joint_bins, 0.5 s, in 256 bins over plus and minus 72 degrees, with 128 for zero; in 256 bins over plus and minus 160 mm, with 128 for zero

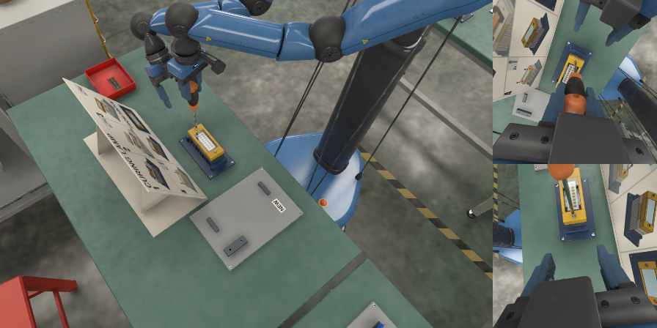R joints 26 21 67 32 -103 -113, 512 -296 952, 0 57 -82, 100 0 0, 68. L joints -44 46 54 -1 -100 -34, 519 -202 1078, 1 1 -100, -98 -21 -1, 31. Torso joints 845. Base. Camera 844 347 1824, -35 -34 -88, -76 65 5

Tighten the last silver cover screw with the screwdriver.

128 128 128 128 128 128 184 128 129 127 128 128 210 1 128 128 128 128
